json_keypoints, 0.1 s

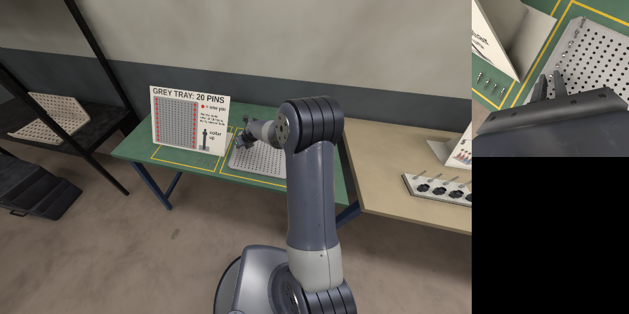R 595 299 60, 37 37 -85, 71 -70 0, 16. Base. Camera 16 173 665, 62 16 -77, 25 -97 0
{"arm": {"points": [551.0, 254.4, 161.9, 582.2, 311.9, 59.6, 608.1, 286.4, 59.6]}, "base": [0.0, 0.0, 0.000]}

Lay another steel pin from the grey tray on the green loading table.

{"arm": {"points": [551.0, 254.6, 157.9, 582.1, 312.1, 55.7, 608.0, 286.6, 55.7]}, "base": [0.0, -0.2, 0.000]}
